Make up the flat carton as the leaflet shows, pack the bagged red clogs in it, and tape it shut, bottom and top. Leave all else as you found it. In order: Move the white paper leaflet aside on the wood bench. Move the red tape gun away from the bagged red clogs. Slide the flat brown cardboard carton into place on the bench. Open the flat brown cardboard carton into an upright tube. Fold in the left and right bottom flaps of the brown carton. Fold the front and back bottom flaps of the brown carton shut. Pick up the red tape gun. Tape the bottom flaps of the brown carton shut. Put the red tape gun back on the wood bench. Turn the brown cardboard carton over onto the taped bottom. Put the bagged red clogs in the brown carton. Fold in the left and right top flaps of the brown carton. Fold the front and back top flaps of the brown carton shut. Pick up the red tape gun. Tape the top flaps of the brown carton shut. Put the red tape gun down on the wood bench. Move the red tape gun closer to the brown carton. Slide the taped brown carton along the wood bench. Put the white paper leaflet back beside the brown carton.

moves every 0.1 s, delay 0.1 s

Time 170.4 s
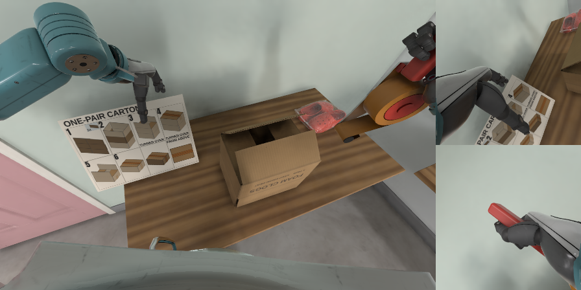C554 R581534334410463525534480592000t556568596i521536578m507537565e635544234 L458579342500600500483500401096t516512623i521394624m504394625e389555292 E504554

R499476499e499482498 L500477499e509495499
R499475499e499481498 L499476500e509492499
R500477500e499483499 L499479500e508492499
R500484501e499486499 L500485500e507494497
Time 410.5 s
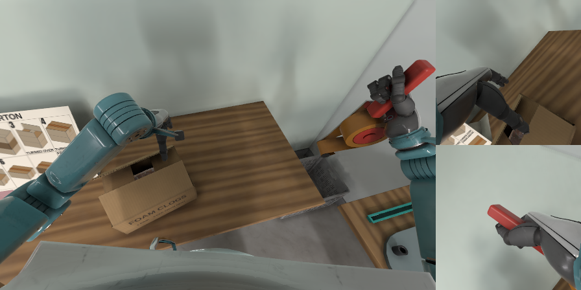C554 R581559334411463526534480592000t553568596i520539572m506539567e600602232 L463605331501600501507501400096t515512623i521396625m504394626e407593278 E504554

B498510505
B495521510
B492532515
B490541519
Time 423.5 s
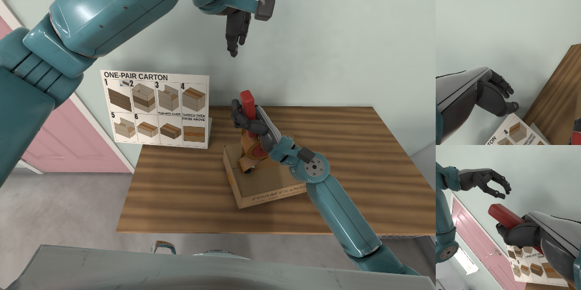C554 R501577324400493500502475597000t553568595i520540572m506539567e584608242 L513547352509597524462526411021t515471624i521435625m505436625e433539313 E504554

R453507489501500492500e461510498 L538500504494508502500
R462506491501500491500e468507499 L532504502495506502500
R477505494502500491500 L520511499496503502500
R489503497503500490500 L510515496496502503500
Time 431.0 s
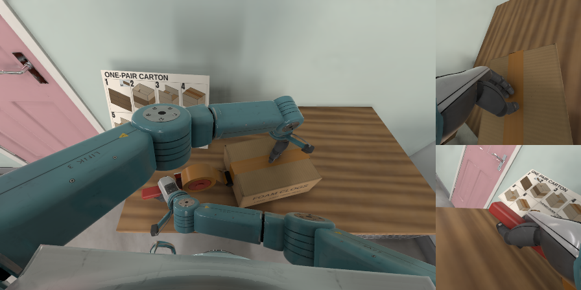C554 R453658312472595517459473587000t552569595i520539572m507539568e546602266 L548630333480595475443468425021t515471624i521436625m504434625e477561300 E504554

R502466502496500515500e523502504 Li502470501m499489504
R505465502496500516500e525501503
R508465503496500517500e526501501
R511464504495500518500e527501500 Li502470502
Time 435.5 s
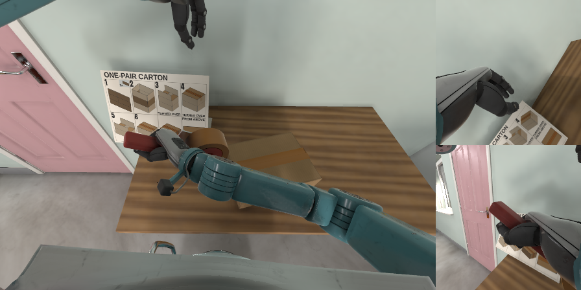C554 R455596312422563505479467592000t552569595i520539572m507539568e567597275 L487545355511597523460526412021t515471624i521435626m504435625e404526304 E504554

R519487502499500504500e521498499 L497502498500501500500
R537477503497500509500e539497495 L495503496500502500500
R546473502497500512500e547495491 L494503494500503500500
R546472500497500513500e547493488 L494503494500503500500
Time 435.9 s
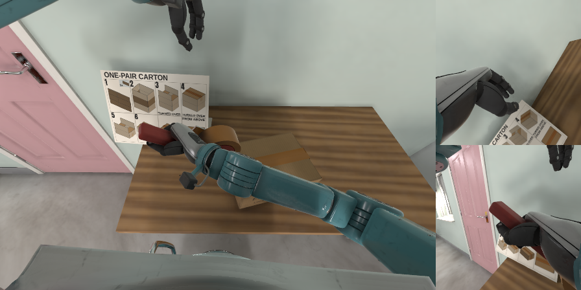C554 R465589313416554503482467593000t552569595i520539572m507539568e575597274 L486546354511597523458526413021t515471624i521435626m504435625e403526303 E504554

R545472501497500513500e545491486 L493504495500503500500
R544472502497500513500e543488485 L493504495
R544473502497500512500e542486483 L493504495500502500500
R545475503497499512500e541484480 L494504494500503500500
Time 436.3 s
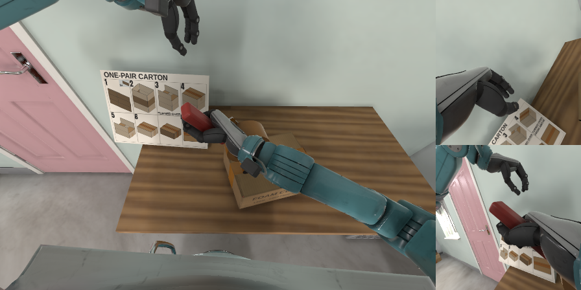C554 R484576314406535501490468594000t552569595i520539572m507539568e594594267 L483547352512597523455526415021t515471624i521435626m504435625e399528301 E504554

R548479505497499512500e542480478 L493504494500503500500
R551483506497500511500e542476475 L493504494500503500500
R553487507497500511500e539474473 L493504494
R553489507497500511500e535472473 L493504494500502500500
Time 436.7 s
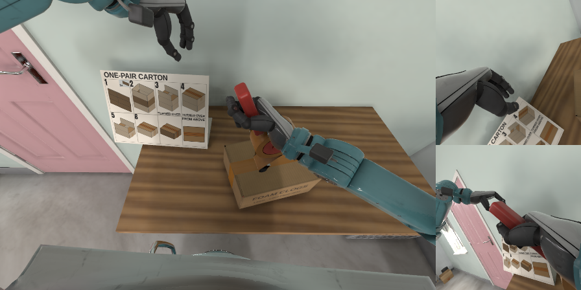C554 R505568315401516500495472596000t552569595i520539572m507539568e611586257 L480549350513597523451526417021t515471624i521435626m504435625e395529298 E504554

R553489508497500510500e531470474 L493504494500503500500
R553489509498500510500e526470478 L493504495500503500500
R552490509498499510500e520472480 L493504495500503500500
R551490508497499511500e517473482 L494504494500503500500
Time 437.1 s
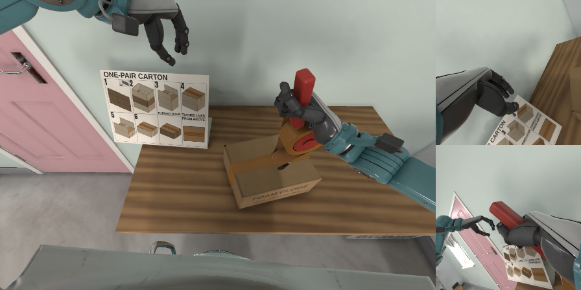C554 R528562319400499499499475597000t552570595i520539572m507539568e624574245 L477550347514596523448526419021t515471624i521435626m504435625e391531295 E504554

R550490509497501511500e514475486 L493504494499502500500
R549491509497501510500e511476490 L494506493499503500500
R548495510498500507500e509478493 L499519488498505502500
R547499510499500503500e507480495 L503533483497507503500
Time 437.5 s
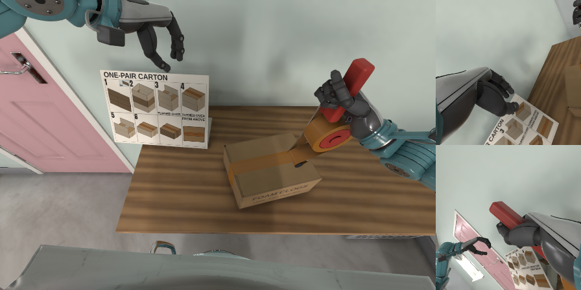C554 R549557322402482500504479598000t552570595i520539572m507539568e630564239 L475553344515597521444526421021t515471624i521435626m504435625e388532292 E504554

R548501510500500502500e505484497 L505540479496508503500
R549501509500500501500e504487498 L505542477496508503500
R550501508499500501500e503490498 L506543477496508504500
R549500508499500501500e501495502 L506543477496508504500
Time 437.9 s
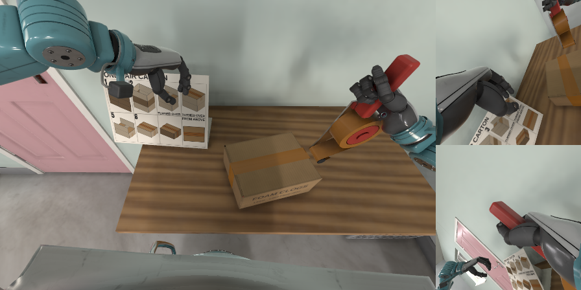C554 R570557326402478500504480598000t552570595i520539572m507539568e633557237 L477570335512598514435519427021t515471624i521435626m504435625e386538291 E504554

R549499509500500502500e500498504 L506542477496508504500
R548499509500500502500 L505542477496508503500
R546499508499500501500 L505542478496508503500
R542498508499500501500 L504538480496507503500
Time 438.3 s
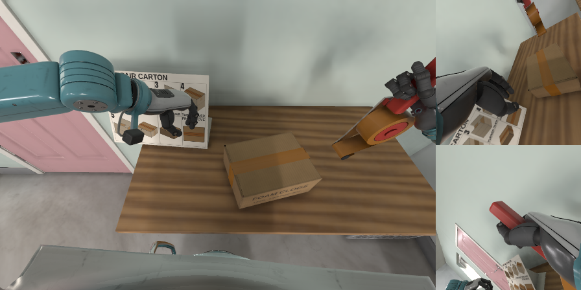C554 R591557330403475500505481598000t552570595i520539571m507539568e633556238 L479588325508599508426511434021t515471624i521435626m504435625e386545290 E504554

R526499505 L503523486498505502500
L501508495
hold
L499500500
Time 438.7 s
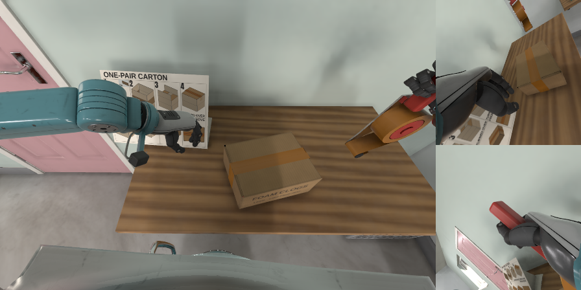C554 R600557331404473500505482598000t552570595i520539571m507539568e632557241 L480597320506600505422507438021t515471624i521435626m504435625e386549290 E504554

R500499500500500500500 B500499500
R500499500 B502494497
B505485492
B508474487
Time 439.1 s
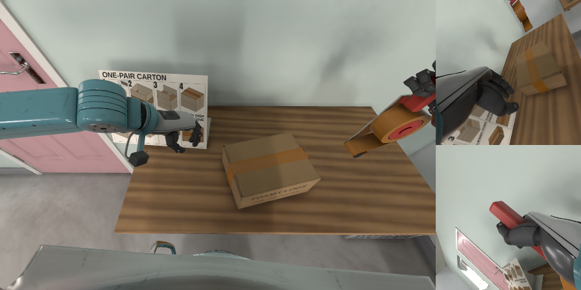C554 R601557331404473500505482598000t552570595i520539571m507539568e632557241 L480597320506600505422508438021t515471624i521435626m504435625e386550289 E504554

B511464482
B513456477
B515449473
B516443471
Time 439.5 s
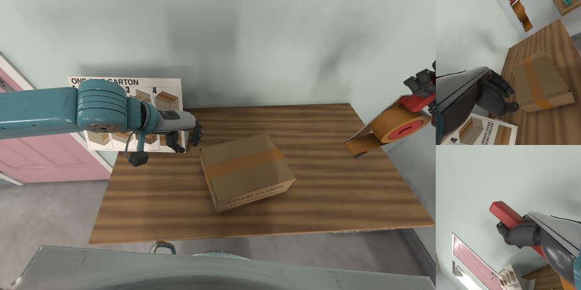C554 R600557331404472500505482598000t552570595i520539571m507539568e629557241 L480597320506600505422508438021t515471624i521435626m504435625e383549288 E504554

B517439469
B518437468
B518438468
B517440469
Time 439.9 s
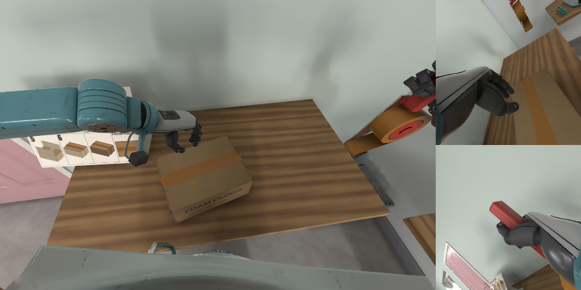C554 R600557331404472500505482598000t552570595i520539571m507539568e628557241 L480597320506600505422507438021t515471624i521435626m504435625e382549287 E504554

B516444471
B514449474
B513457478
B510465482
